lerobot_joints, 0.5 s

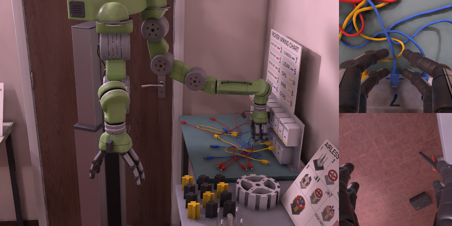R joints 63 5 78 36 106 164 39, 297 -618 265, 0 0 -100, 100 7 0, 126, tips 18 -74 147, 18 74 147, -18 74 147, -18 -74 147. L joints 11 12 43 36 35 -109 -40, 579 293 50, 2 1 -100, -43 90 0, 20, tips 18 18 147, 18 -18 147, -18 -18 147, -18 18 147. Torso joints 815. Base. Camera 847 -1629 918, -33 87 -37, 93 36 1
{"right_j1.pos": 62.9, "right_j2.pos": 4.5, "right_j3.pos": 77.7, "right_j4.pos": 35.6, "right_j5.pos": 106.0, "right_j6.pos": 163.7, "right_j7.pos": 39.0, "right_grip.pos": 100, "right_thumb_x.pos": 18.4, "right_thumb_y.pos": -73.8, "right_thumb_z.pos": 146.7, "right_index_x.pos": 18.4, "right_index_y.pos": 73.7, "right_index_z.pos": 146.7, "right_middle_x.pos": -18.4, "right_middle_y.pos": 73.7, "right_middle_z.pos": 146.7, "right_ring_x.pos": -18.4, "right_ring_y.pos": -73.7, "right_ring_z.pos": 146.7, "left_j1.pos": 10.8, "left_j2.pos": 12.3, "left_j3.pos": 43.1, "left_j4.pos": 36.0, "left_j5.pos": 35.1, "left_j6.pos": -109.5, "left_j7.pos": -39.8, "left_grip.pos": 16, "left_thumb_x.pos": 18.4, "left_thumb_y.pos": 17.8, "left_thumb_z.pos": 146.7, "left_index_x.pos": 18.4, "left_index_y.pos": -18.3, "left_index_z.pos": 146.6, "left_middle_x.pos": -18.4, "left_middle_y.pos": -17.9, "left_middle_z.pos": 146.5, "left_ring_x.pos": -18.4, "left_ring_y.pos": 17.9, "left_ring_z.pos": 146.8, "t1.pos": 814.5, "forward.pos": 0.0, "left.pos": 0.0, "turn_left.pos": 0.0}

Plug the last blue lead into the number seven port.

{"right_j1.pos": 62.9, "right_j2.pos": 4.5, "right_j3.pos": 77.7, "right_j4.pos": 35.7, "right_j5.pos": 106.0, "right_j6.pos": 163.7, "right_j7.pos": 39.0, "right_grip.pos": 100, "right_thumb_x.pos": 18.4, "right_thumb_y.pos": -73.8, "right_thumb_z.pos": 146.7, "right_index_x.pos": 18.4, "right_index_y.pos": 73.6, "right_index_z.pos": 146.7, "right_middle_x.pos": -18.4, "right_middle_y.pos": 73.6, "right_middle_z.pos": 146.7, "right_ring_x.pos": -18.4, "right_ring_y.pos": -73.6, "right_ring_z.pos": 146.7, "left_j1.pos": 10.8, "left_j2.pos": 12.3, "left_j3.pos": 43.1, "left_j4.pos": 35.9, "left_j5.pos": 35.1, "left_j6.pos": -109.5, "left_j7.pos": -39.8, "left_grip.pos": 4, "left_thumb_x.pos": 18.4, "left_thumb_y.pos": 9.4, "left_thumb_z.pos": 146.7, "left_index_x.pos": 18.4, "left_index_y.pos": -10.4, "left_index_z.pos": 146.6, "left_middle_x.pos": -18.4, "left_middle_y.pos": -12.7, "left_middle_z.pos": 146.5, "left_ring_x.pos": -18.4, "left_ring_y.pos": 11.2, "left_ring_z.pos": 146.8, "t1.pos": 814.5, "forward.pos": 0.1, "left.pos": 0.1, "turn_left.pos": 0.0}
